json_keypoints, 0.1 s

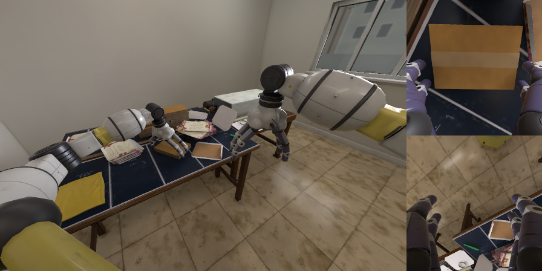R 742 0 251, 0 0 -100, -35 94 0, 202, tips 29 -117 235, 29 116 235, -29 116 235, -29 -116 235. L 849 605 30, 22 -1 -97, -6 -100 0, 202, tips 29 137 220, 29 -139 221, -29 -138 220, -29 138 220. Camera 154 35 668, 79 33 -52, 39 -92 0
{"right": {"points": [741.7, -0.1, 370.8, 781.0, -103.7, 250.7, 702.5, 103.6, 250.8], "thumb": [29.5, -116.6, 234.6], "index": [29.5, 116.4, 234.7], "middle": [-29.5, 116.4, 234.7], "ring": [-29.5, -116.4, 234.7]}, "left": {"points": [822.3, 606.1, 147.0, 842.9, 494.0, 29.9, 855.3, 715.4, 30.2], "thumb": [29.5, 137.3, 220.0], "index": [29.5, -138.6, 220.6], "middle": [-29.5, -138.3, 220.3], "ring": [-29.5, 138.3, 220.3]}}

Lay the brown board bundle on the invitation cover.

{"right": {"points": [741.8, 0.1, 370.7, 780.9, -103.6, 250.7, 702.5, 103.8, 250.7]}, "left": {"points": [822.3, 606.1, 145.0, 842.9, 494.0, 28.0, 855.4, 715.3, 28.1], "thumb": [29.5, 127.3, 228.0], "index": [29.5, -126.6, 228.6], "middle": [-29.5, -126.3, 229.3], "ring": [-29.5, 126.3, 229.3]}}
